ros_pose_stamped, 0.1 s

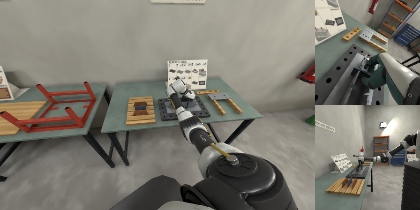R 503 -613 72, 17 -12 -98, -42 -91 4, 25, tips 15 26 124, 24 66 125, 5 66 125, -9 40 62, -21 39 56. Base. Head -32 42. Camera 74 -50 636, 61 -39 -68, -53 -85 1
pose: {position: {x: 0.5029, y: -0.6126, z: 0.0719}, orientation: {x: 0.971, y: -0.213, z: 0.095, w: 0.043}}
gripper: {position: 0.0250}
thumb: {thumb_x: 0.0154, thumb_y: 0.0261, thumb_z: 0.1242}
index: {index_x: 0.0240, index_y: 0.0664, index_z: 0.1255}
middle: {middle_x: 0.0055, middle_y: 0.0658, middle_z: 0.1250}
ring: {ring_x: -0.0094, ring_y: 0.0398, ring_z: 0.0619}
little: {little_x: -0.0214, little_y: 0.0391, little_z: 0.0565}
base: {forward: 0.0000, left: 0.0000, turn_left: 0.000}
head: {pan: -0.558, tilt: 0.732}

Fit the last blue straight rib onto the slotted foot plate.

pose: {position: {x: 0.5031, y: -0.6123, z: 0.0719}, orientation: {x: 0.971, y: -0.213, z: 0.095, w: 0.043}}
gripper: {position: 0.0256}
thumb: {thumb_x: 0.0154, thumb_y: 0.0267, thumb_z: 0.1242}
index: {index_x: 0.0240, index_y: 0.0677, index_z: 0.1255}
middle: {middle_x: 0.0064, middle_y: 0.0672, middle_z: 0.1250}
ring: {ring_x: -0.0094, ring_y: 0.0396, ring_z: 0.0643}
little: {little_x: -0.0214, little_y: 0.0394, little_z: 0.0586}
